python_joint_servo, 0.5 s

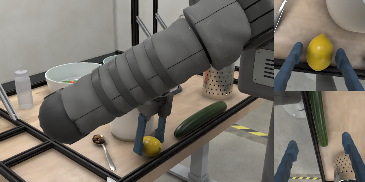R joints 72 47 -73 121 137 -129 29, 393 -190 197, -17 0 -99, 99 0 -17, 99. L joints 51 40 -83 129 83 -114 123, 371 120 38, 18 0 -98, 0 -100 0, 75. Camera -197 763 549, 64 -67 -38, -73 -69 -1
right.servo_j([1.261, 0.827, -1.271, 2.113, 2.396, -2.245, 0.506])
right.gripper.move(0.099)
left.servo_j([0.888, 0.691, -1.442, 2.244, 1.446, -1.989, 2.143])
left.gripper.move(0.075)

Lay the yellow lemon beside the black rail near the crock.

left.servo_j([1.076, 0.732, -1.402, 2.375, 1.737, -2.112, 2.284])
left.gripper.move(0.099)
